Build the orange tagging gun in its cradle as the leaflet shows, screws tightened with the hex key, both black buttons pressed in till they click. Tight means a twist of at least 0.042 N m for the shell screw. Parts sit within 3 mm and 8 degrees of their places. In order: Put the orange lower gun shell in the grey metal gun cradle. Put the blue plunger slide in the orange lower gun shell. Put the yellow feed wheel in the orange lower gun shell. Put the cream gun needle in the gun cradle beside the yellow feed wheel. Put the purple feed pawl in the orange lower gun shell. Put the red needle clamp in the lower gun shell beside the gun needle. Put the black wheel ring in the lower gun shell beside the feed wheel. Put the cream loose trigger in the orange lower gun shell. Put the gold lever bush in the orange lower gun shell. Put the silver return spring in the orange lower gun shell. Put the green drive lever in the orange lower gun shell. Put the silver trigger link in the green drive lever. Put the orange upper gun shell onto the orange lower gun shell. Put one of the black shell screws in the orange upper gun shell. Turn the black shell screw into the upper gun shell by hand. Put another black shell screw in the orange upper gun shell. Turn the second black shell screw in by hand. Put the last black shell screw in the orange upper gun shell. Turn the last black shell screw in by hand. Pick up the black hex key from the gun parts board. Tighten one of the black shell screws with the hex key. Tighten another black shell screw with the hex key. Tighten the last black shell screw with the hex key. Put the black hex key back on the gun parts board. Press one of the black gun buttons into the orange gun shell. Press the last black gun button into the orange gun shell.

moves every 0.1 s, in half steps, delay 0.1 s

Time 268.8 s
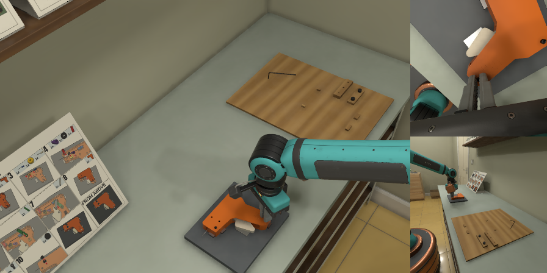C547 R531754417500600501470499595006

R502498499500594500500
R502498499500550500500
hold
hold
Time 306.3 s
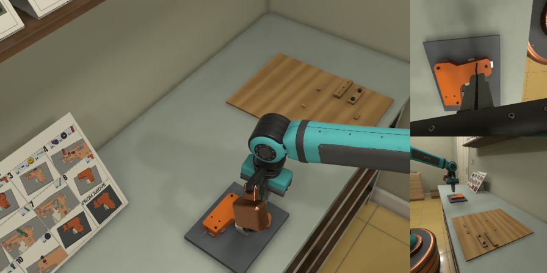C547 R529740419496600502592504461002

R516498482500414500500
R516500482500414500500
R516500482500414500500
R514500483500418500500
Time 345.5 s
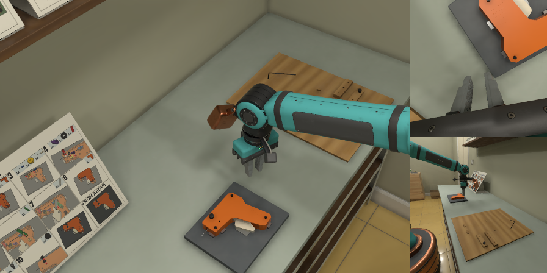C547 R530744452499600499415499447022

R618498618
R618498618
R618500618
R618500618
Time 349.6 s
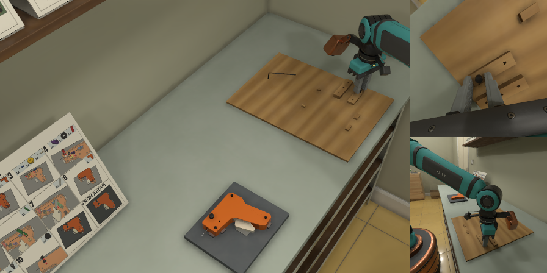C547 R619759543500600500415500447022

hold
hold
R500498497
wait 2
R500496497500500500487
hold
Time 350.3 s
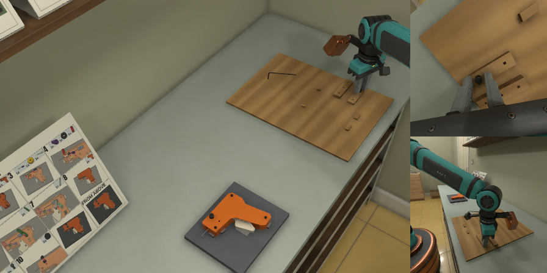C547 R619759543500600500415500447013

hold
R499498498
R499498498
R499492498
R500486497
R500478497
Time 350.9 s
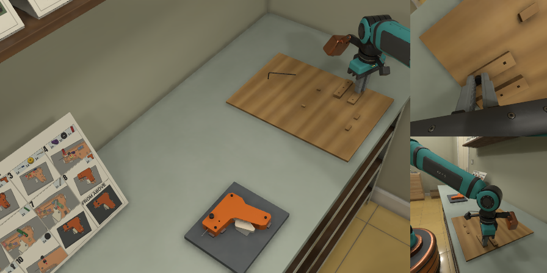C547 R619758543500600500415500447012

R500474497
R499472498
R499474498
R499480498
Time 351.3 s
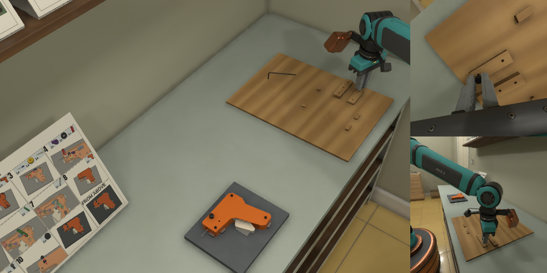C547 R619755543500600500415500447012

hold
hold
hold
R498474494
R490452488
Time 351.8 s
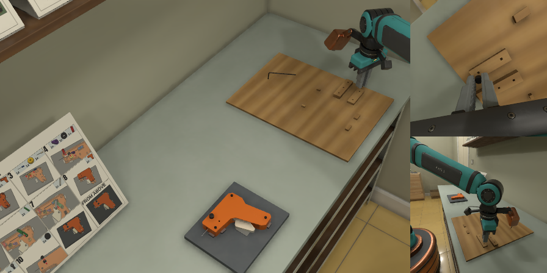C547 R619753543500600500415500447012

R463434458500502500500
R433438425500504500500
R405456394
R394476380500506500500
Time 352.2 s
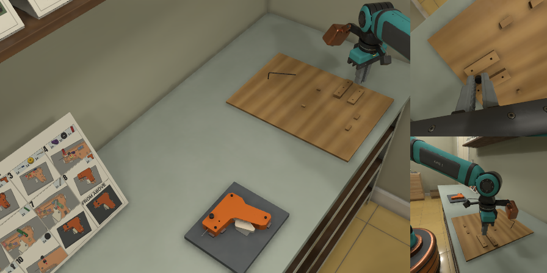C547 R613744536500600500414500448012

R387490375
R386496374500506500500
R386498374
R386498374500506500500
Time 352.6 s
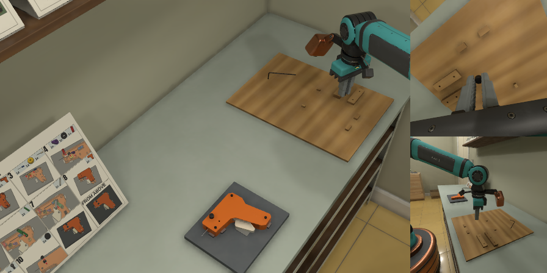C547 R594743516501600500413501451012

R386498374
R386498374498506501500
R384498372
R384498372498504501500
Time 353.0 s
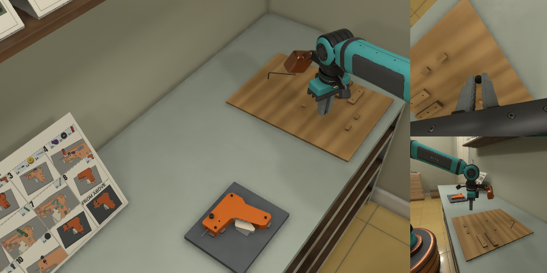C547 R576743496501600500412501453012

R386498374500504503500
R386498374500506503500
R386498374
R384500375498506501500
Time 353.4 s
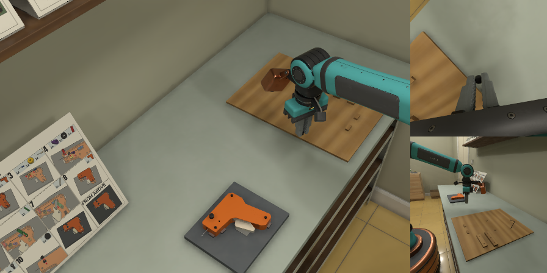C547 R557742475501600501411501455012

R386500374
R386498374498506501500
R386498374
R386498374498506501500
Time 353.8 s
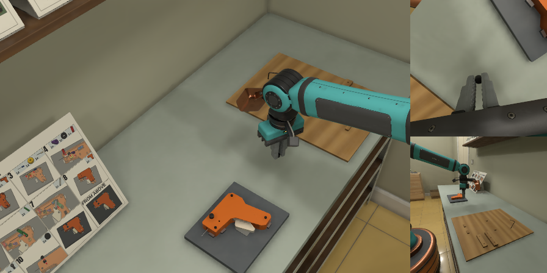C547 R538743455501600501409501458012

R384498375
R386498374497506503500
R388500377
R392504382498504501500
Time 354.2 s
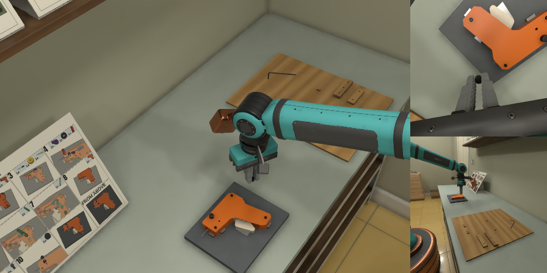C547 R519743434501600501408501460012

R405516397498504501500
R422526414
R449536444
R472538469
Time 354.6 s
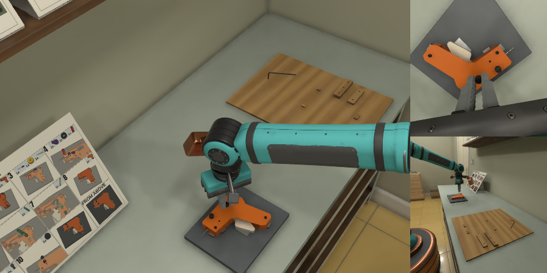C547 R503745418501600501407501462012

R491528489498502501500
R499514496
R502502499
hold
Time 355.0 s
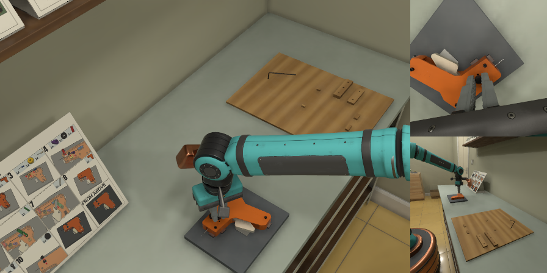C547 R501750415500600500407500463012

hold
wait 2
R506498501
hold
hold
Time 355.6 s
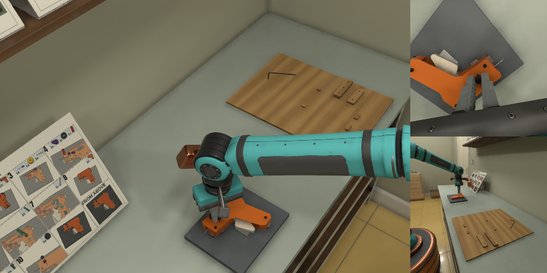C547 R501750415500600500407500463012

hold
R503498500
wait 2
R503500500
R502504499
R502508499
R502508499
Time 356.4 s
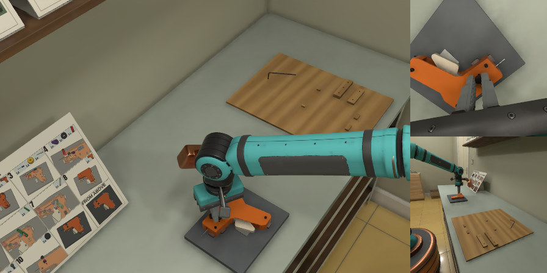C547 R501751416500600500407500463012

R503508500
R503506500
hold
hold
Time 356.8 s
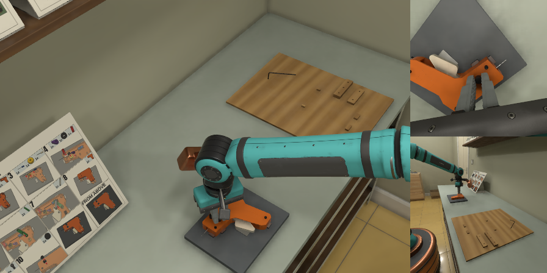C547 R501753416500600500407500463012

hold
hold
R503502500
R503504500
R503508500
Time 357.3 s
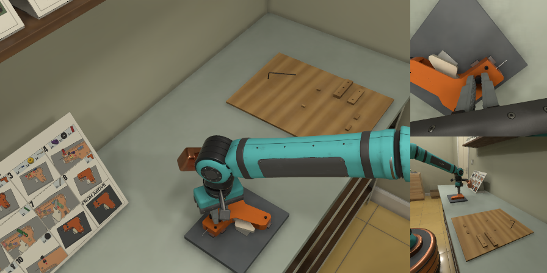C547 R501753416500600500407500463012

R503506500
hold
R503504500
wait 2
R503502500
R503500500500500500505
hold
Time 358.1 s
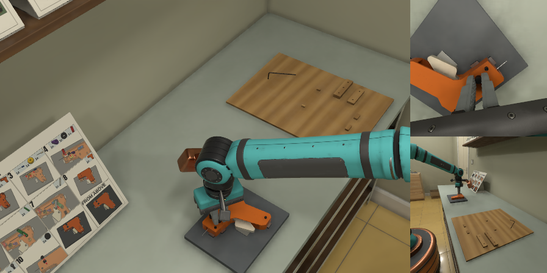C547 R501754415500600500407500463012

hold
hold
hold
R502494499
R502488499
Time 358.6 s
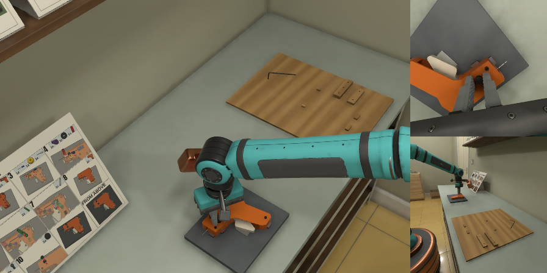C547 R501754416500600500407500463017

R503478500
R504466499500500500540
R503444497500500500540
R503422495500500500540
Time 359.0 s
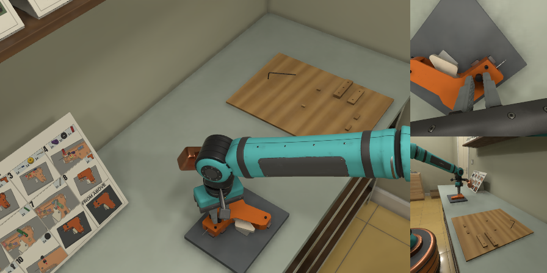C547 R501751416500600500407500463033

R505410491500500500526
R507408486
R509424485
R508442488
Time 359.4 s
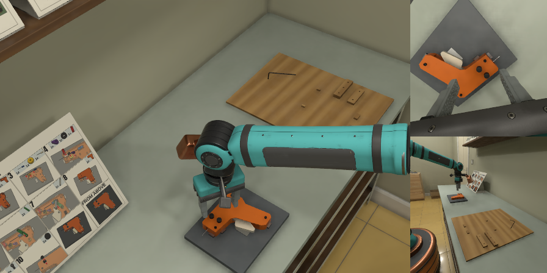C547 R502737414500600500407500463070

R506466492
hold
hold
hold
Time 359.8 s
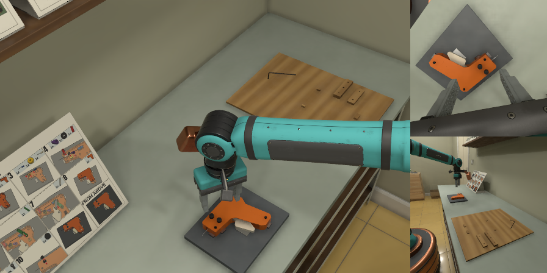C547 R503731413500600500407500463070

hold
hold
hold
hold
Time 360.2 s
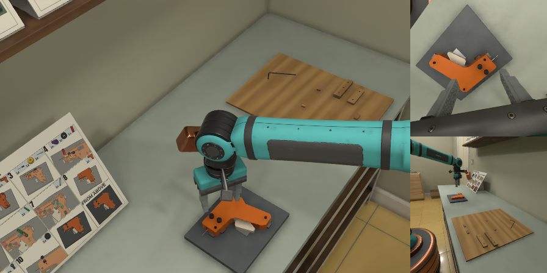C547 R503731413500600500407500463070

hold
hold
hold
hold
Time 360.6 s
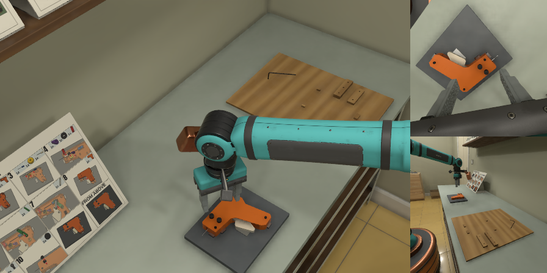C547 R503731413500600500407500463070

done
